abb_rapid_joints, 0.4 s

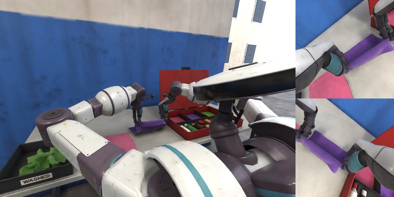R joints 131 50 -86 104 77 -79 50, 782 -182 926, -21 1 -98, 97 11 -21, 0, tips 21 48 154, 27 68 155, 4 62 155. L joints 129 34 -83 101 72 -84 62, 784 27 926, -20 -1 -98, -98 10 20, 2, tips 22 -44 154, 31 -67 155, 6 -66 155. Torso joints 277. Base. Camera -59 343 1361, 87 -40 -28, -41 -91 2
T_ROB_R: MoveAbsJ [130.9,49.9,-86.0,104.0,77.0,-78.6,49.8], vmax, fine, tool0;
T_ROB_R: g_MoveTo 0.0;
T_ROB_R: Set_thumb [20.7,48.4,153.7];
T_ROB_R: Set_index [27.4,67.5,155.0];
T_ROB_R: Set_middle [4.1,61.9,154.9];
T_ROB_L: MoveAbsJ [128.5,34.3,-82.9,101.2,71.8,-84.0,62.1], vmax, fine, tool0;
T_ROB_L: g_MoveTo 2.1;
T_ROB_L: Set_thumb [22.0,-43.9,154.0];
T_ROB_L: Set_index [30.6,-67.1,155.4];
T_ROB_L: Set_middle [6.2,-65.8,154.8];
Set_torso [276.8];
Set_base [0.0,0.0,0.0];

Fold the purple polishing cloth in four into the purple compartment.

T_ROB_R: MoveAbsJ [130.2,50.7,-85.8,105.4,77.6,-78.9,50.5], vmax, fine, tool0;
T_ROB_R: Set_thumb [24.6,77.2,141.5];
T_ROB_R: Set_index [28.5,48.3,146.6];
T_ROB_R: Set_middle [6.3,51.9,149.6];
T_ROB_L: MoveAbsJ [127.8,34.9,-82.8,102.8,72.4,-84.5,63.1], vmax, fine, tool0;
T_ROB_L: g_MoveTo 0.0;
T_ROB_L: Set_thumb [22.9,-60.8,148.4];
T_ROB_L: Set_index [29.1,-56.5,150.9];
T_ROB_L: Set_middle [6.5,-60.6,152.5];
Set_base [-0.1,0.1,0.0];
